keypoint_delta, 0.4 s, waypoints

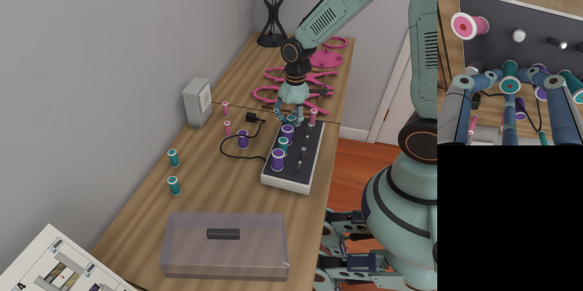R 187 607 738, 0 100 0, -66 0 -75, 24, tips 0 -21 146, 18 10 146, -17 9 146. Base. Camera 716, -6 69 72, 100 9 0

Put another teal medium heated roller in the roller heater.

R500500499511501514488500488t500490500i508505500m491505500 B500500500
